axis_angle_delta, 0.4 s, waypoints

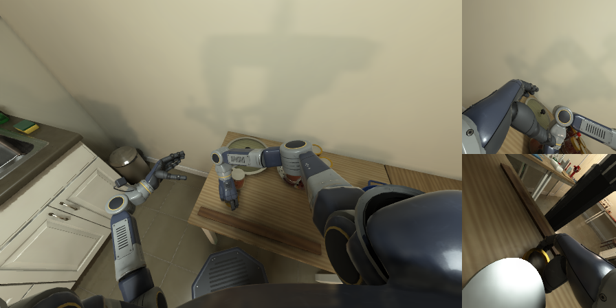R 386 -87 18, 0 0 -100, -100 -4 0, 64, tips 15 8 124, 24 87 125, 6 87 125, -9 40 59, -21 39 54. L 479 91 235, 4 -100 -7, -100 -4 0, 96, tips 15 12 123, 21 -106 124, 4 -106 125, -12 -107 122, -27 -102 104. Base. Camera 107 -17 743, 60 -14 -79, -23 -97 0

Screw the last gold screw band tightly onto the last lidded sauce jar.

right position: 0.3 -0.2 5.8; rotation: 0.04 -0.09 -1.00 0.6; gripper: 4.9; thumb: 0.3 3.6 -0.7; index: -0.2 -2.0 -0.2; middle: 0.0 -1.8 -0.3; ring: 0.0 0.1 -0.1; little: 0.0 0.1 -0.2
left position: 0.0 0.0 0.0; thumb: 0.0 0.0 0.0; index: 0.0 -0.1 0.0; middle: 0.0 0.0 0.0; little: 0.0 -0.4 -0.3
base: 0.0 0.0 0.1
